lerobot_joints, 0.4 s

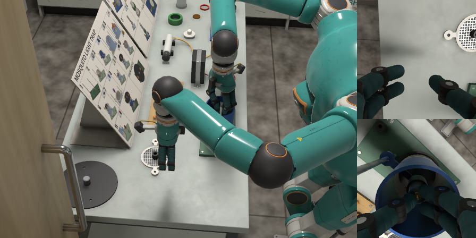R joints 122 39 -79 107 102 -86 -41, 404 25 129, 0 0 -100, -71 71 0, 1, tips 0 -8 144, 12 10 146, -12 10 146. L joints 112 74 -76 95 -78 91 -44, 534 261 153, 0 0 -100, 1 -100 0, 29, tips 0 24 146, 12 -22 147, -12 -22 147. Torso joints 404. Base. Camera 444 1130 1140, 5 -72 -69, -100 -8 1
{"right_j1.pos": 121.8, "right_j2.pos": 39.1, "right_j3.pos": -78.6, "right_j4.pos": 106.5, "right_j5.pos": 101.5, "right_j6.pos": -85.7, "right_j7.pos": -41.5, "right_grip.pos": 1, "right_thumb_x.pos": 0.0, "right_thumb_y.pos": -8.5, "right_thumb_z.pos": 144.4, "right_index_x.pos": 11.5, "right_index_y.pos": 9.6, "right_index_z.pos": 145.7, "right_middle_x.pos": -11.5, "right_middle_y.pos": 10.2, "right_middle_z.pos": 146.0, "left_j1.pos": 111.6, "left_j2.pos": 74.5, "left_j3.pos": -76.2, "left_j4.pos": 95.1, "left_j5.pos": -78.3, "left_j6.pos": 91.5, "left_j7.pos": -43.6, "left_grip.pos": 23, "left_thumb_x.pos": 0.0, "left_thumb_y.pos": 23.5, "left_thumb_z.pos": 145.7, "left_index_x.pos": 11.5, "left_index_y.pos": -22.4, "left_index_z.pos": 146.7, "left_middle_x.pos": -11.5, "left_middle_y.pos": -22.2, "left_middle_z.pos": 146.7, "t1.pos": 404.4, "forward.pos": 0.0, "left.pos": 0.0, "turn_left.pos": 0.0}

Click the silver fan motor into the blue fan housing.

{"right_j1.pos": 122.2, "right_j2.pos": 39.5, "right_j3.pos": -78.3, "right_j4.pos": 106.6, "right_j5.pos": 101.9, "right_j6.pos": -86.2, "right_j7.pos": -41.3, "right_grip.pos": 10, "right_thumb_x.pos": 0.0, "right_thumb_y.pos": -15.3, "right_thumb_z.pos": 145.6, "right_index_x.pos": 11.5, "right_index_y.pos": 16.3, "right_index_z.pos": 148.0, "right_middle_x.pos": -11.5, "right_middle_y.pos": 15.4, "right_middle_z.pos": 147.4, "left_j1.pos": 111.7, "left_j2.pos": 74.5, "left_j3.pos": -76.2, "left_j4.pos": 95.1, "left_j5.pos": -78.3, "left_j6.pos": 91.5, "left_j7.pos": -43.6, "left_grip.pos": 22, "left_thumb_x.pos": 0.0, "left_thumb_y.pos": 23.1, "left_thumb_z.pos": 145.3, "left_index_x.pos": 11.5, "left_index_y.pos": -22.2, "left_index_z.pos": 147.0, "left_middle_x.pos": -11.5, "left_middle_y.pos": -22.1, "left_middle_z.pos": 146.9, "t1.pos": 404.1, "forward.pos": 0.0, "left.pos": 0.0, "turn_left.pos": 0.0}
